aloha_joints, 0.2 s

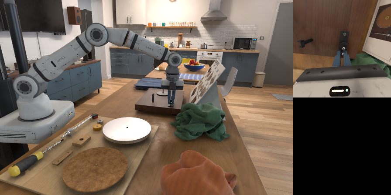R joints -8 50 63 0 67 -81, 740 99 72, 0 0 -100, 100 0 0, 8. Torso joints 405. Base. Camera 649 -790 401, -4 94 -33, 100 5 2
[-0.145, 0.874, 1.091, 0.000, 1.177, -1.421, 0.07, 0.405, 0.000, 0.000, 0.000]

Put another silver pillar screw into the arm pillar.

[-0.144, 0.874, 1.096, 0.000, 1.173, -1.422, 0.00, 0.405, 0.000, 0.000, 0.000]
